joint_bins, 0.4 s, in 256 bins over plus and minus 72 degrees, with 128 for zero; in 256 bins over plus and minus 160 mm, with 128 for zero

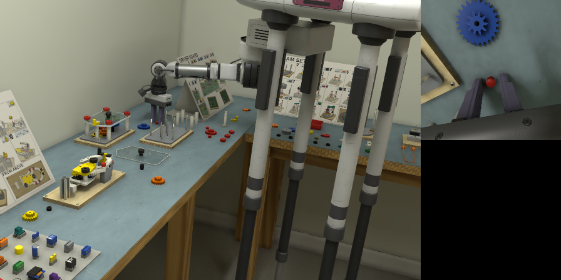R joints 61 78 -93 92 -102 87 -59, 764 -137 16, -1 0 -100, 100 0 -1, 27. Torso joints 682. Base. Camera -516 1405 661, 51 -79 -34, -82 -57 9

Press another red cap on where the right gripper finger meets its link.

128 128 128 128 128 128 128 0 128 128 128 128
